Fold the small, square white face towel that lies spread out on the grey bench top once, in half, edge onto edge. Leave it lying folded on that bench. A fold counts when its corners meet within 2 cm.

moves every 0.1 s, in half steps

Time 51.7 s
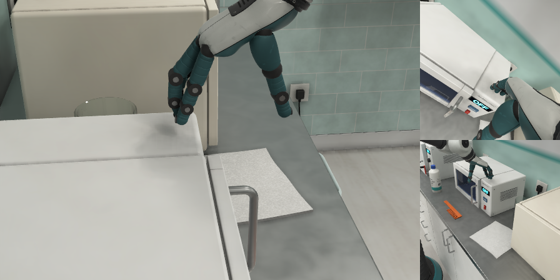C529 R509577411500600500401500489096t515488623i521606624m504606625r487607622l472604602e609503426

R503496498
R501498497
Re497500511
Re495496515
R503496498e495494522
Re491492527
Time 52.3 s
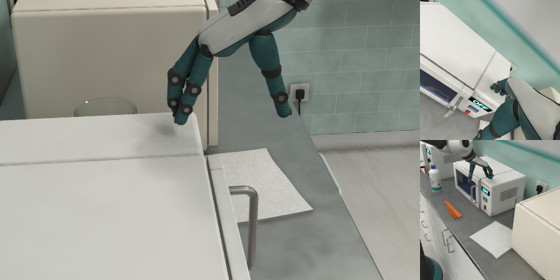C529 R508577411500600500401500489096t515488623i521606624m504606625r487607622l472604602e608501428

Re490490530
Re487488532
R501500497e486488534
Re486488534
Re486490534
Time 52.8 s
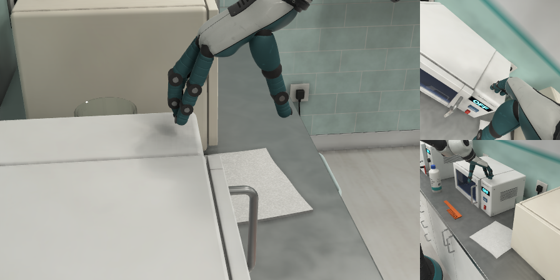C529 R508577411500600500401500489096t515488623i521606624m504606625r487607622l472604602e605497433

Re487490532
Re489490528
R503496498e490492525
Re492492521
Re493494519
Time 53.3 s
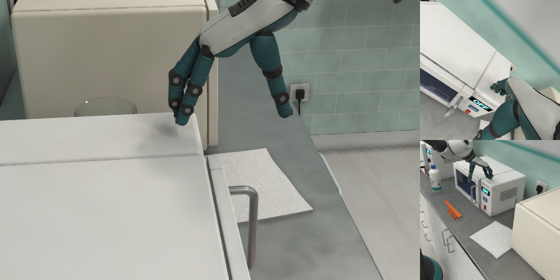C529 R509577411500600500401500489096t515488623i521606624m504606625r487607622l472604602e602493439

R501496497
Re497500511
hold
hold
hold
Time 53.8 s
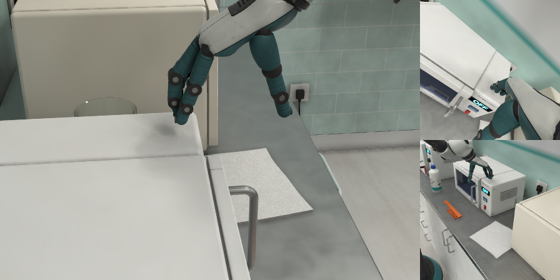C529 R508577411500600500401500489096t515488623i521606624m504606625r487607622l472604602e601492440

hold
hold
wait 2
R499494503501500502500
R498490513502500503500
R494486525503500505500
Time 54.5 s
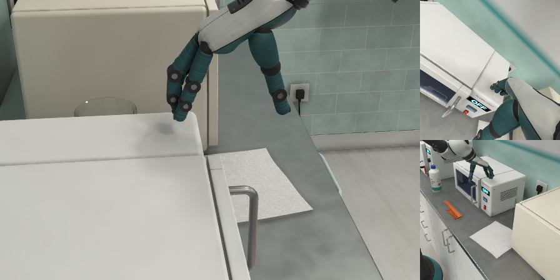C529 R508577412499600500401499489096t515488623i521606624m504606625r487607622l472604602e602493441

R493484535501500506500
R492484547503500508500
R491484557505502509500
R490484567505502509500
R491486574505502509500
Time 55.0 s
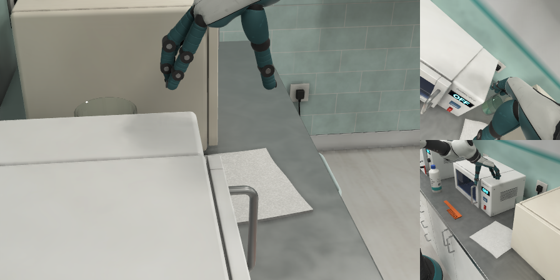C529 R505573427492600503401492490096t515488623i521606624m504606625r487607622l472604602e607501449

R496492580505502509500
R500502584507502507500
R504512587506502506500
R507520587507502503500
R509530584
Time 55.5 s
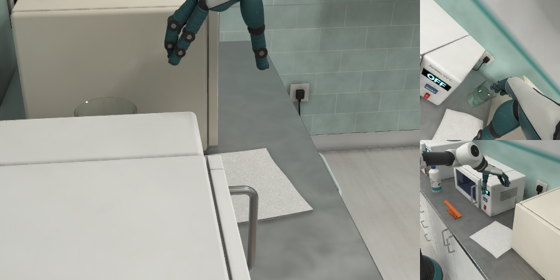C529 R505576448487599508401488491096t515488623i521606624m504606625r487607622l472604602e614520461

R511542575
R514554564502498496500
R515564554501496494500
R515570543500494493500e508604505
R514574531499492494500e499612498
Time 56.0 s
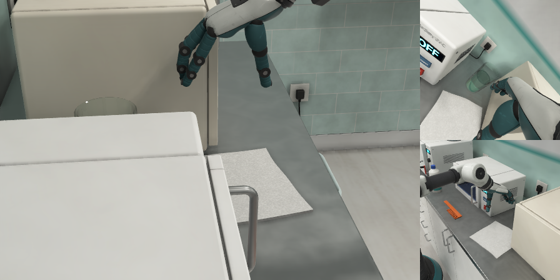C529 R508592463490599507401491488096t515488623i521606624m504606625r487607622l472604602e617545465

R513576518497490492500
R511572507496490493500
R511574495496488493500
R509566488496488493500
R506558482496488493500
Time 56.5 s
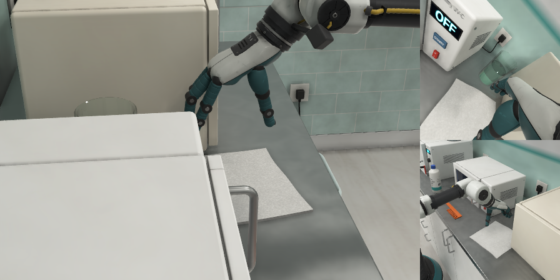C529 R510610463496600503402497478096t515488623i521606624m504606625r487607622l472604602e616566462

R505550481497490495500
R503540482495490496500
R502528485496492498500
R502518487
R503508493500498500500
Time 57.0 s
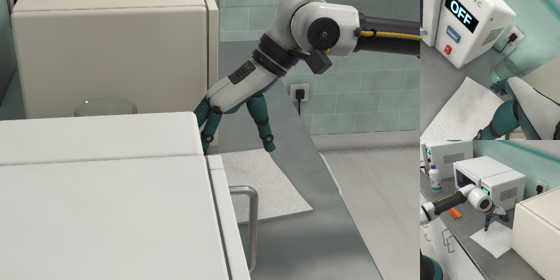C529 R511619460498600500404498472096t515488623i521606624m504606625r487607622l472604602e614576458

hold
hold
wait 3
R502494496
R504492495
hold
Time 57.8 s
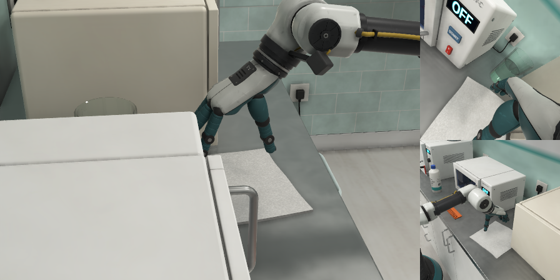C529 R511619460498600500404498472096t515488623i521606624m504606625r487607622l472604602e614576458

hold
R501496497
hold
R500500500
R495512508
R491530512
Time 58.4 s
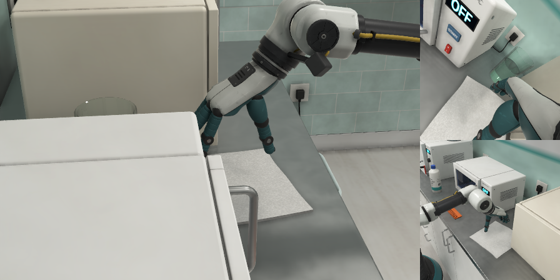C529 R511620460498600500404498472096t515488623i521606624m504606625r487607622l472604602e614577458

R491550515501498497500
R491558512
R496552505
R498540501
R502520499
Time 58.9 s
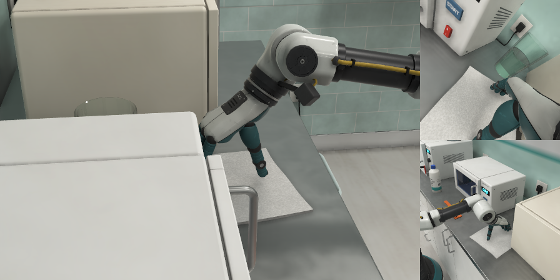C529 R509633463500600500404500471096t515488623i521606624m504606625r487607622l472604602e609586451

hold
hold
R503496498
R503498498
R502502499
R502504499
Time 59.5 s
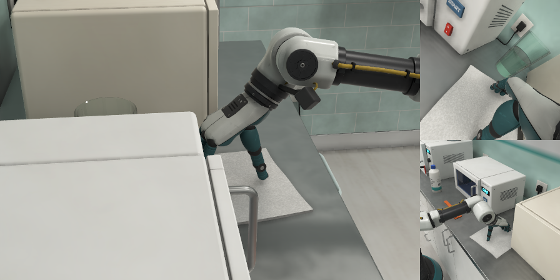C529 R509634463500600500404500471096t515488623i521606624m504606625r487607622l472604602e609587450

R501504497
R502504496
R502504496
R503504498
R503506498
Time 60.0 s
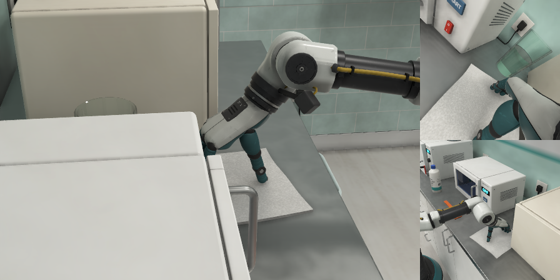C529 R509635463499600500404499471096t515488623i521606624m504606625r487607622l472604602e609588450

hold
hold
hold
Rt500508501i500493501m500491500r500492500l500494503
Rt500511501i500488501m500487500r500488500l500491505
Rt500512501i500486500r500488500
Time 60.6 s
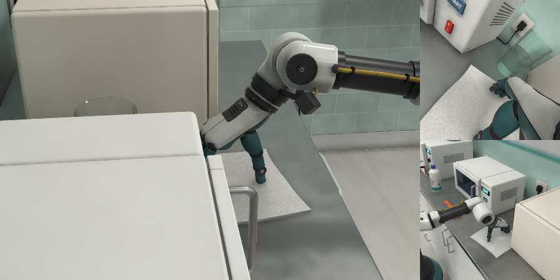C529 R509635463499600500404499471090t515493624i521598625m504599625r488597622l472598606e609588450

Rt500515501i500487500m500487501r500488500l501494503
Rt500515501i500486501m500487501r500488500l501492503
Rt500514501i500486501m500487501r500488500l501490502
Rt501514500i500487500m500488500r500488500l500489501
Rt501512500i500489500m500488500r500488500l500488500
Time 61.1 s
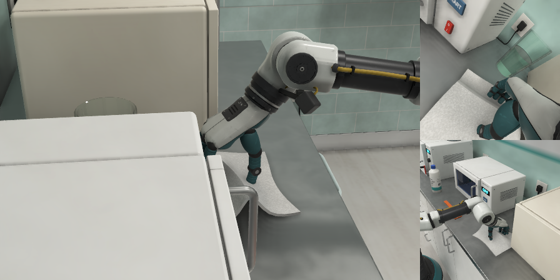C529 R509635463499600500404499471057t514509624i521579626m504583625r488579622l473583609e609588450

Rt501511500i500488500m500488500r500488500l499488500
Rt501511500i500488500m500488500r500488500l500488500
Rt500511500i500487500m500488500r500488500l500488500
R501504497t500511500i500487500m500488500r500489500l500488500
Rt500512500i500493500m500488500r500494500l500495500
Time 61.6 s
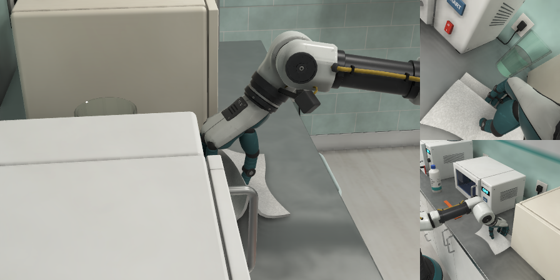C529 R509635463499600500404499471032t514519625i521564626m504568625r488563622l472566609e608588450

R503506498t501513500i500494499m500495500r500496500l500495500
R503506498t501513499m500494499
Rt501506498i500494499m500497499r500494500l500492500
R502504496t501511497i500490498m500495499r500493500l500492500
Rt502515495i499488497m500494499r500493500l500493500
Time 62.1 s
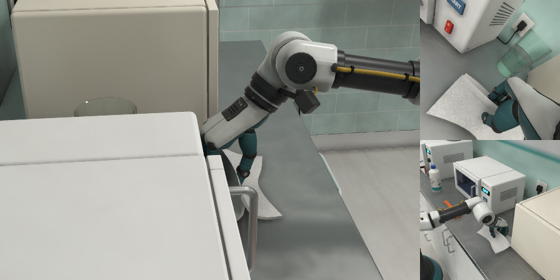C529 R509635463499600500404499471011t515531624i521556625m504559625r487556622l472557609e608588450

hold
R503504498i499491497r500497499l500498500
Rt501511497i500492498m500497499r500498499l500498500
Rt501509497i500493498r500498500
Rt501507499i500494499m500498500r500498500l501498500
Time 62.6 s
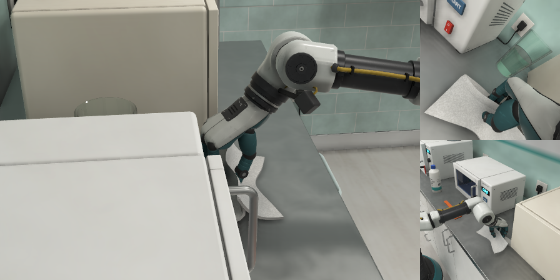C529 R509635463499600500404499471006t515533624i521553625m504555624r487551622l472552609e609588450

Rt501505499i500495499r500498500l501498500
R503506498t500504499i500496499r500498500
R503506498t500504499i500496499r500497500l500498500
Rt500503499
R503504498i500497499
Rt500503500
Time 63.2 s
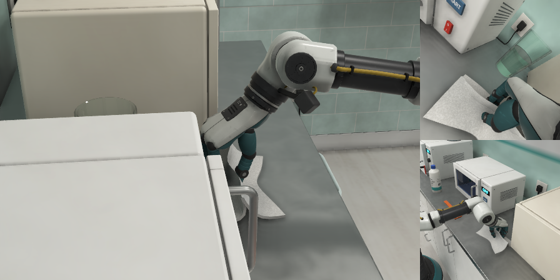C529 R509635463499600500404499471007t515531624i521552626m504554625r487547622l473549609e608588450

R503506498t500503500m500500501
hold
hold
hold
R503504498
hold
hold
R503506498
hold
R503504498
hold
hold
R503506498
hold
R503504498
hold
hold
R503506498
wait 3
R509486499r500500499
R520474502500500496500t500504500i500499500m500501500r500503500l500503500
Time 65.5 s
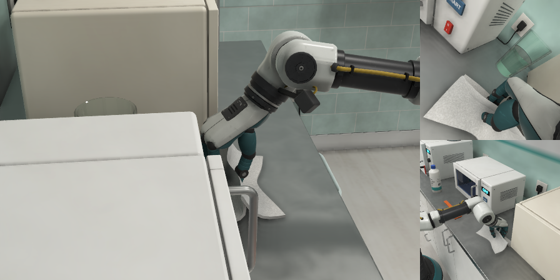C529 R509634463499600500404499471007t515531625i521553626m504554625r487548622l473549609e609587450

R532464506502500492500t500505500i500502500m500502500r501506499l500506500
R543460509504500488500i500504500r501507500l500508500
R551464511507500484500t500506499i500503499r500507500
R557470512505500481500t500505499l500504500
R558478514505500478500t500505498i499500498l500502500
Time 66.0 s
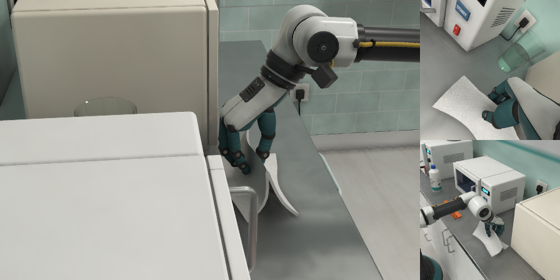C529 R518628466508600503405509471007t515535625i521557626m504557626r488556622l473557609e616575459

R559482515505500478500m501499499
R559484515507500477500t500505499
R558482514508500474500
R555482513509500469500t501505499i500501500r500496500l500496500
R552482512509500466500t501509497i500498499m500497499
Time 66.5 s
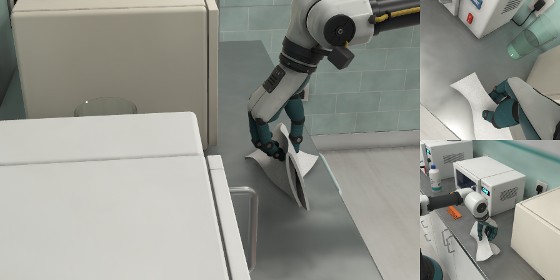C529 R534624471531595509409532473007t515536625i521559625m505557625r487557622l472558609e619557465

R544484510509500466500i500497499r500496500
R533484508510500470500
R506484499t501509497
R480482491502500492500
R459484483501500497500
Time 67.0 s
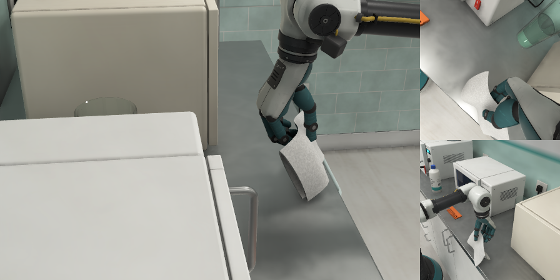C529 R539620473548587514417550475006t515537624i521559624m504557625r487553622l473555609e613572459

R448490480
R446502482503500493500
R448516480504500491500
R452528480505500485500
R456534482507500481500
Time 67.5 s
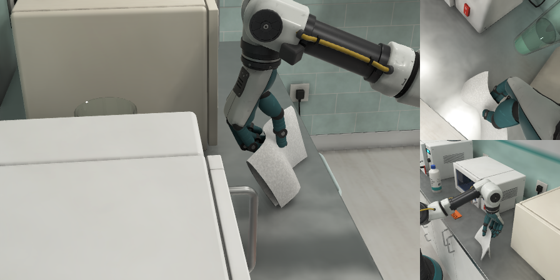C529 R526622469553584515420555476006t515537624i521559624m504557625r487553622l473555609e591587440

R457540484508498479500
R462540484507498481500
R468534487507498484500
R480524491507498489500
R491512494
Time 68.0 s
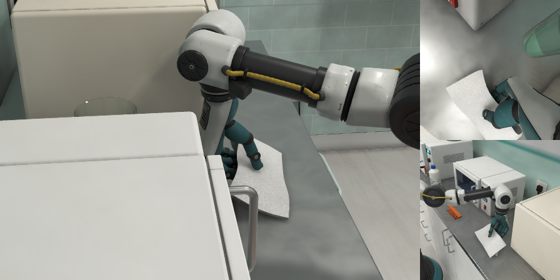C529 R517631466565574518429567478006t515537624i521559625m504557625r487553622l473555609e570579423

hold
hold
R506496499500500500500
hold
hold
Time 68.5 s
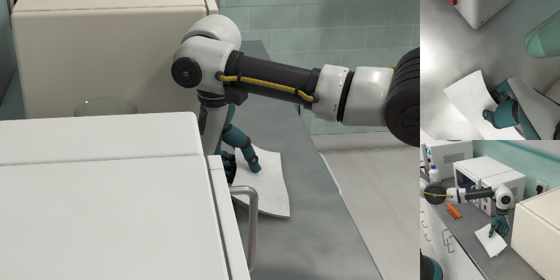C529 R517632466566573519430568479006t515537624i521559625m504557625r487553622l473555609e568578422

hold
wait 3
R507496496
hold
hold
hold
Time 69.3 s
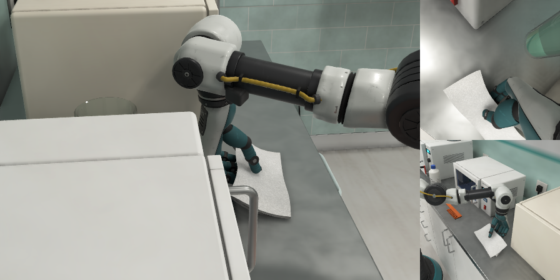C529 R517632465565573519430568479006t515537624i521559625m504557625r487553622l473555609e569579422

R505494492
R507494484503500501500
R510494475
R512496469
R511494468
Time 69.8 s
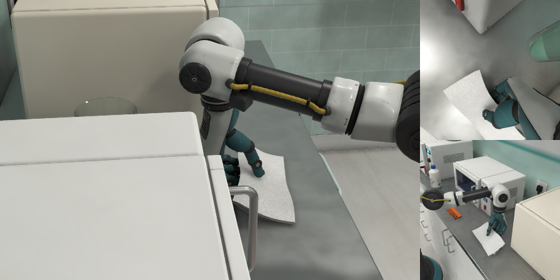C529 R519631461565573520430568479006t515537624i521559625m504557625r487553622l473555609e572585422

R511494468
R510494470
R509496476
R505496485
hold
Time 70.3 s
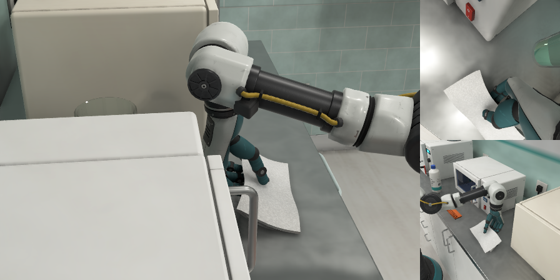C529 R520631456565573520430568479006t515537624i521559625m504557625r487553622l473555609e576590422

hold
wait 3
R502496499
hold
R501496497
hold
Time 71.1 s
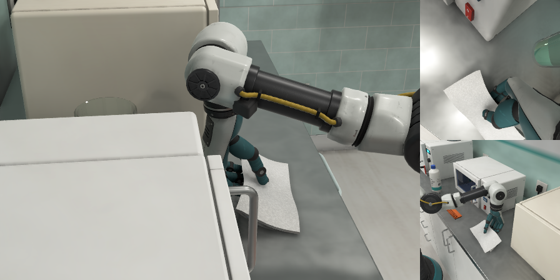C529 R520631456565573520430568479006t515537624i521559625m504557625r487553622l473555609e575589422

hold
hold
Rt501507498i500498500m500498500r500502500l500501500
Rt500499499i500503500m500504500r500508500l499507500
Rt500490500i500509501m500511500r500513500l500514500
Rt500487500i500510500m500511499r500516500l500515500
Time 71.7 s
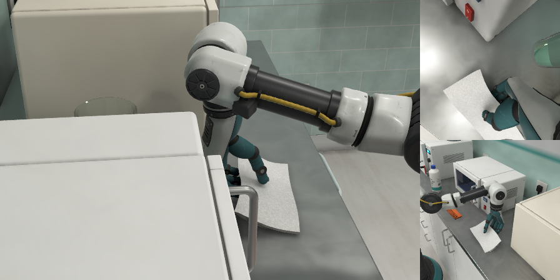C529 R519631456565573520430568479011t515535624i521562625m504561625r487560622l472561609e575589421

Rt500488500m500510500r500511500
Rt500494500m500504500l500506500
hold
hold
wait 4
R498494497498500504500
